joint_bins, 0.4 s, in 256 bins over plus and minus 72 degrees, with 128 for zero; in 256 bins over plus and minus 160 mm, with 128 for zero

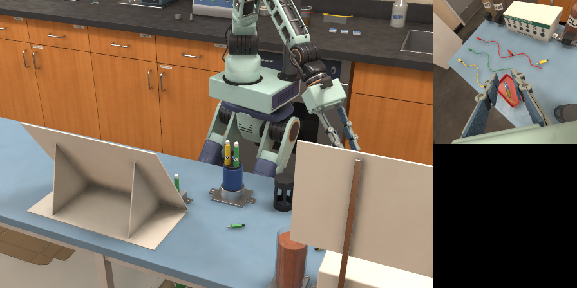R joints -37 28 23 106 -17 3 10, 377 573 1011, 28 66 -70, 87 -47 -10, 30. Torso joints 336. Camera 1574 1042 1691, -70 -53 -48, -60 80 -1

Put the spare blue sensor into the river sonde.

147 117 140 124 138 157 126 55 128
